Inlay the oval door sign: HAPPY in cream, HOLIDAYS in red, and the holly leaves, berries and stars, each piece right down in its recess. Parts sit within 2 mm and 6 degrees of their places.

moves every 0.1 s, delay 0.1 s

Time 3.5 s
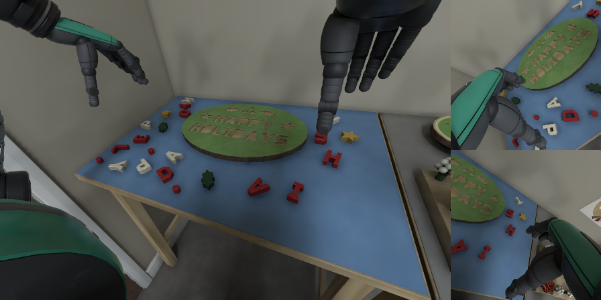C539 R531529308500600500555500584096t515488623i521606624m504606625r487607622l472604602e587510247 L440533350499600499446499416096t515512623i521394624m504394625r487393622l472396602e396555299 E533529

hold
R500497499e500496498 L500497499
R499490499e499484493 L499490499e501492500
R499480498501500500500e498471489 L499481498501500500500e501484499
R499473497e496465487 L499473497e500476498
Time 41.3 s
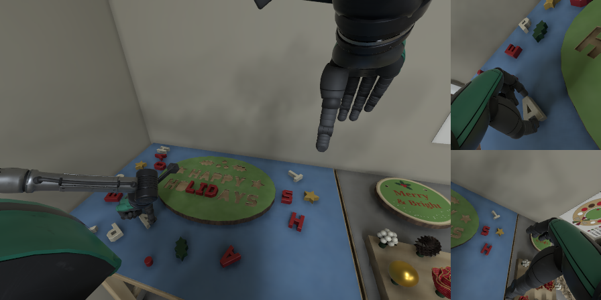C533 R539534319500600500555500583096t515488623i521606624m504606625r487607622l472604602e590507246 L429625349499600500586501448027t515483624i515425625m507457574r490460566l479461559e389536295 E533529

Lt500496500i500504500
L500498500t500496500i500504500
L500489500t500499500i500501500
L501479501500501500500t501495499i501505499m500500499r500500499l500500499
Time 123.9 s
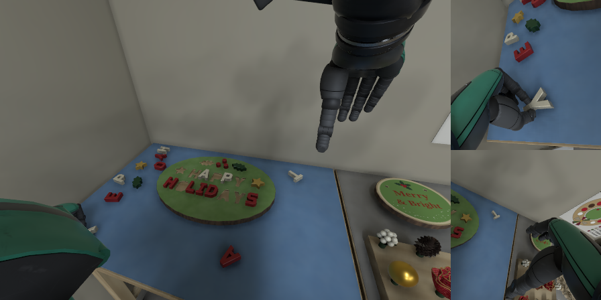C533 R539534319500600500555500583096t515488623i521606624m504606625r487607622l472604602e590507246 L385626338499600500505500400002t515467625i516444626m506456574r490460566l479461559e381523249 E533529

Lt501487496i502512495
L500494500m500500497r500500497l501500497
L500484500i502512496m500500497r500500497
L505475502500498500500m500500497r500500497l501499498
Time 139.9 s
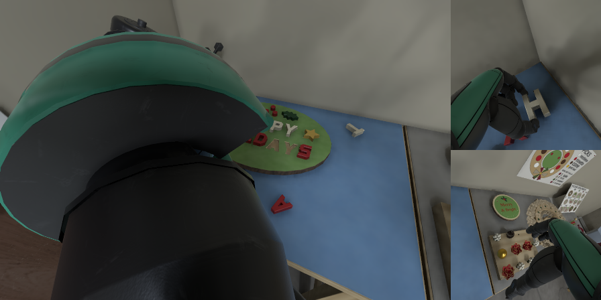C548 R587529279500600500595500532096t515488623i521606624m504606625r487607622l472604602e583502190 L464617448514596525586501449029t515484624i515425625m507456570r490460562l479460555e452535350 E571547

L514474479500518500500m500500497r500500497l500500498
L523480467500528499500
L529487458500535500500i501518496m500500497r500499497l500500498
L532492454501538500500
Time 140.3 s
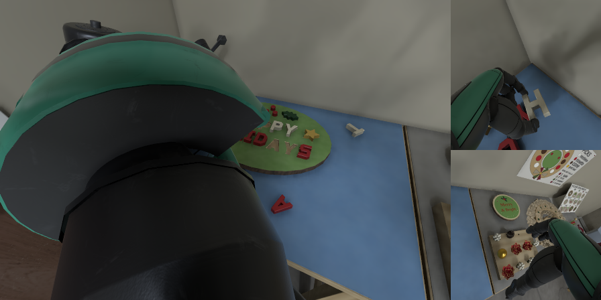C548 R587529279500600500595500532096t515488623i521606624m504606625r487607622l472604602e583502190 L471607438520596520568501427028t515484624i515424625m507456566r490460559l479460553e438534343 E571547

L534496454500539499500
L534499454499539499500m500499498r500499499l500499499
L534501454499539499500e484490481
L534503454500539499500e489489486
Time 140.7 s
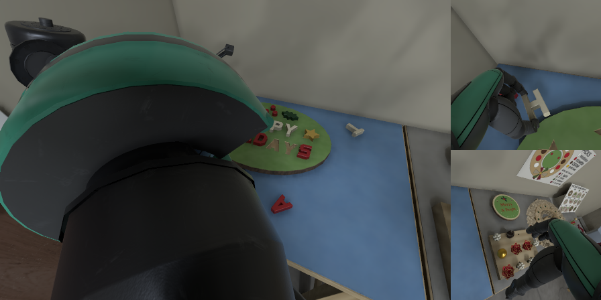C548 R587529279500600500595500532096t515488623i521606624m504606625r487607622l472604602e583502190 L485606419527596507522501402029t515484624i514425625m507456564r490459557l479459552e426529332 E571547

L533504456500538499500r499498499l500499499e496484493
L532505457499537500500e502480499
L527506464499531500500
L520507475499522499500
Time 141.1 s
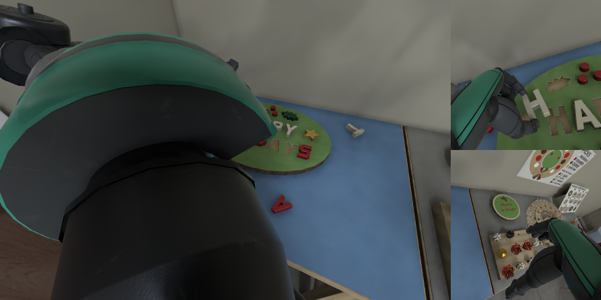C548 R587529279500600500595500532096t515488623i521606624m504606625r487607622l472604602e583502190 L498607402527596492471500404029t515484624i514425625m507455563r490457556l478458551e424523328 E571547

L512509485499513499500
L505512493
L501511497
hold
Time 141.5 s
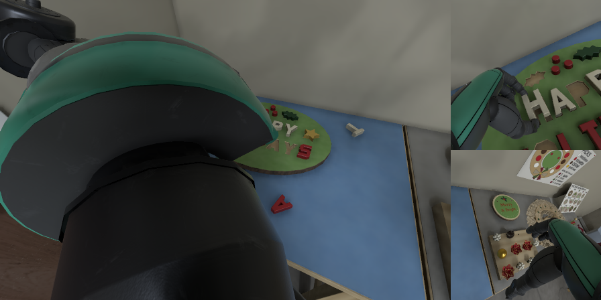C548 R587529279500600500595500532096t515488623i521606624m504606625r487607622l472604602e583502190 L502611396526596487456500410029t515484624i514425625m507455563r490457556l478458551e426522330 E571547

L500502499500500500500
hold
hold
L499503500499502499500
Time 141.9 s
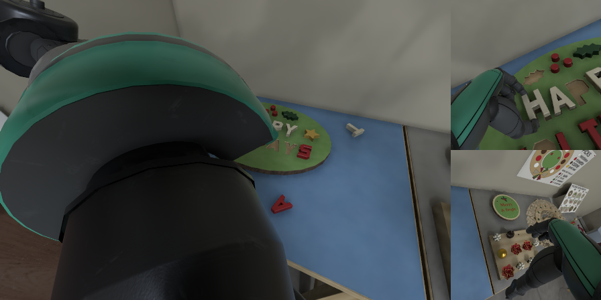C548 R587529279500600500595500532096t515488623i521606624m504606625r487607622l472604602e583502190 L502612396526596487456500410029t515484624i514425625m507455563r490457556l478458551e426522331 E571547

L499507500499503498500
L499508501
L499507500500501499500t500482497i503518497
L500507500
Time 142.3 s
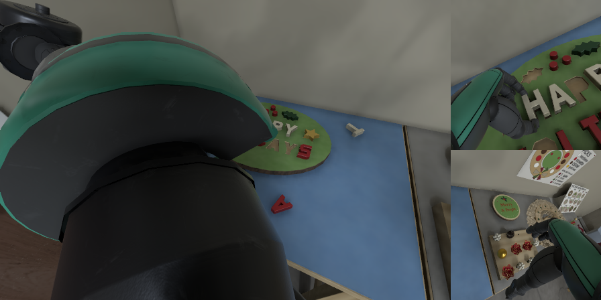C548 R587529279500600500595500532096t515488623i521606624m504606625r487607622l472604602e583502190 L502615396528595485453500412029t515484624i514425625m507455563r490457556l478458551e426524331 E571547

L500507500
L500505500
hold
hold
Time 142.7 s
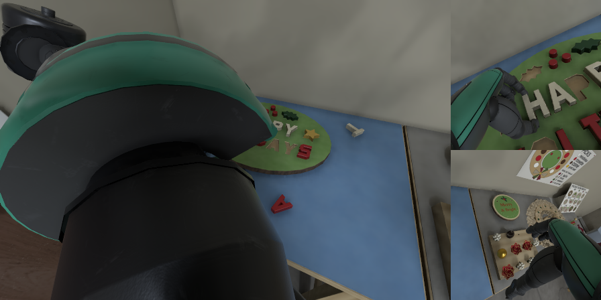C548 R587529279500600500595500532096t515488623i521606624m504606625r487607622l472604602e583502190 L502617396528595486453500412029t514484624i515425625m507455563r490457556l478458551e427525332 E571547

hold
Lt500491499i501509499
L500502500t500499500i500500501
Lt500501500i500499500
Lt500502500i500499500
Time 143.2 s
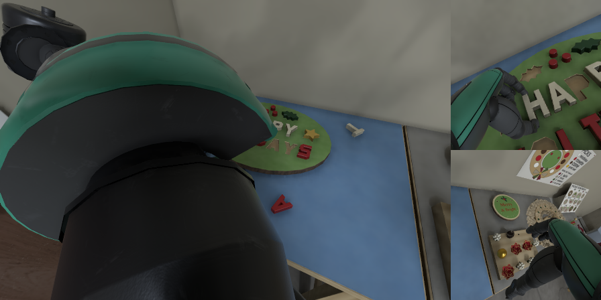C548 R587529279500600500595500532096t515488623i521606624m504606625r487607622l472604602e583502190 L502617396528595485453500412030t515484624i515424626m507455563r490457556l478458551e427525332 E571547

Lt500502500i500498499
Lt499503500i500497500
Lt500506500i500495500m500501504r500500503l500501503
Lm500502507r500501504
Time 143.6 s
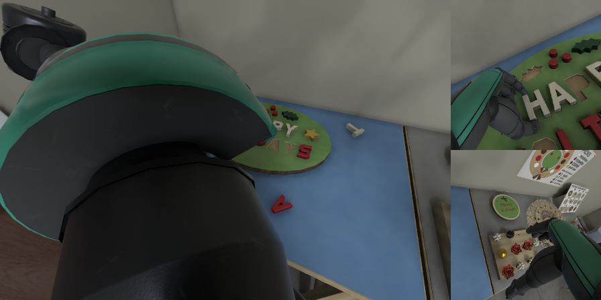C548 R587529279500600500595500532096t515488623i521606624m504606625r487607622l472604602e583502190 L502617396528595485453500412033t515486624i515421625m507455563r490457556l478458551e427525332 E571547

Lt500506500m500502507r500502507l501502506
Lm500500506l501501503
L499496499m500499504r500499503
L499486499t499504501m500499503r500500502l500500502
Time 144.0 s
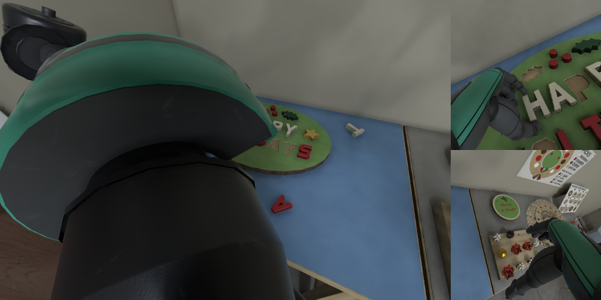C548 R587529279500600500595500532096t515488623i521606624m504606625r487607622l472604602e583502190 L502617396528595485453500412037t515490624i515418626m507457572r490459563l478460556e427525332 E571547

L495477501501499501500t500500501r500500502
L488476504501496502500t500497500r500501503
L475481510501492503500r500501501l500500502
L460489516502487505500r500501501
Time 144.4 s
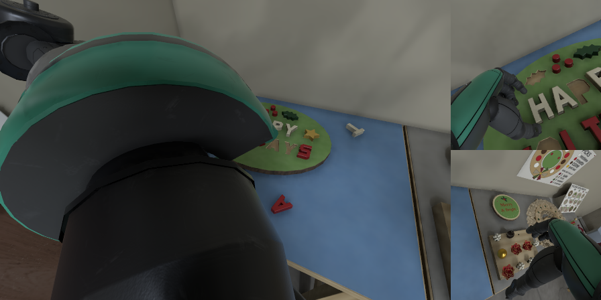C548 R587529279500600500595500532096t515488623i521606624m504606625r487607622l472604602e583502190 L500610397527595487455500411040t515492625i515418626m507456574r490459565l478460558e425522329 E571547

L449494521503483507500m500500501l501500501
L446496523502481508500
L446497524502481508500e497493493
L446499523501482508500l500501500e497499495
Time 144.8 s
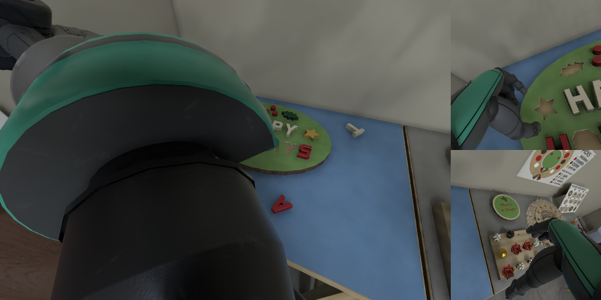C548 R587529279500600500595500532096t515488623i521606624m504606625r487607622l472604602e583502190 L481606405520598495475500403037t515489624i515418626m507456574r490460566l479460559e423515325 E571547

L446501523501482509500e498501498
L446502523500482509500
L448503523500482509500
L449504522500482508500
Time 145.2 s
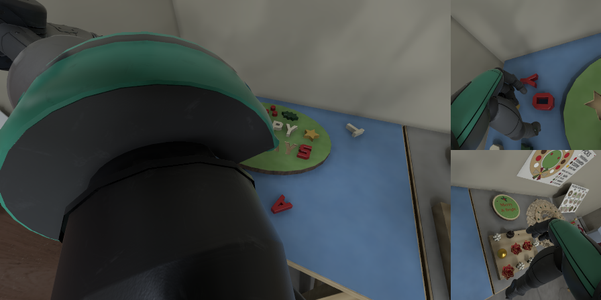C548 R587529279500600500595500532096t515488623i521606624m504606625r487607622l472604602e583502190 L459607414510600500500500400037t515489624i515418626m507456575r490460566l478461559e423515324 E571547

L458506519500485507500
L470511514499490505500
L483515508499494503500
L493515503
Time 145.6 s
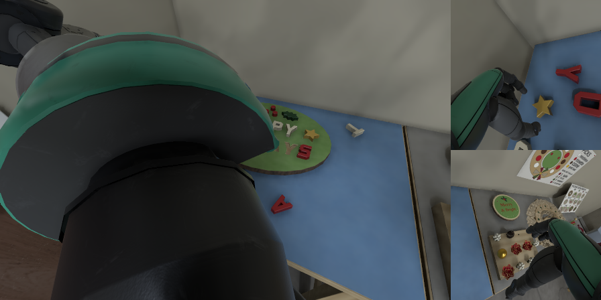C548 R587529279500600500595500532096t515488623i521606624m504606625r487607622l472604602e583502190 L441609422501600500521500402037t515489624i515418626m507456575r490460566l478461559e425516328 E571547

L499511500
L501506500
hold
hold
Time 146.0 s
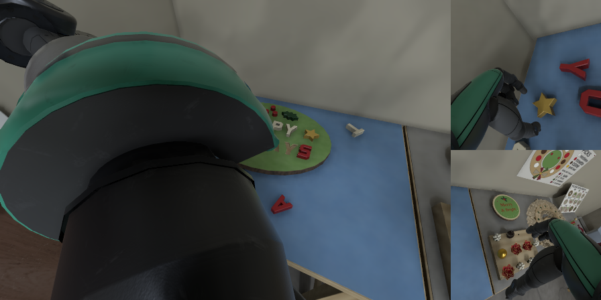C548 R587529279500600500595500532096t515488623i521606624m504606625r487607622l472604602e583502190 L439614423500600500523500403037t515489624i515418626m507456575r490460566l478461559e427519330 E571547

hold
L506504500500500501500t500495500i500504500
L511509501
L510512501i500505500
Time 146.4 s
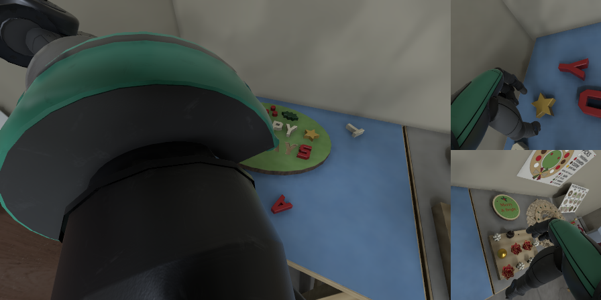C548 R587529279500600500595500532096t515488623i521606624m504606625r487607622l472604602e583502190 L441615423499600500523500403034t515487624i515419626m507456575r490460566l478461559e427519331 E571547

L504511501t500496500i500505500
L500510500t500496500
L500507499
L500504499t500496500i500506499m500500499
